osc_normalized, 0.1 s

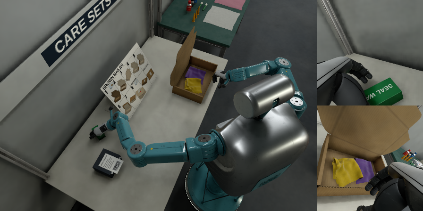R 464 -115 161, 0 0 -100, 100 0 0, 34, tips 15 22 124, 21 72 126, 4 72 125. L 516 672 34, 36 22 -91, 25 -96 -13, 75, tips 15 -2 124, 21 -92 125, 4 -92 126. Base. Camera -130 563 1228, 48 -22 -85, -41 -91 0

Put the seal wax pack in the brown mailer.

[0.000, 0.000, 0.000, 0.000, 0.000, 0.000, 0.28, 0.000, 0.000, 0.000, 0.000, 0.000, 0.000, 0.000, 0.000, 0.000, 0.011, 0.006, -0.027, 0.000, 0.000, 0.000, -0.55, 0.000, 0.000, 0.000, 0.000, 0.000, 0.000, 0.000, 0.000, 0.000, 0.000, 0.000, 0.000]
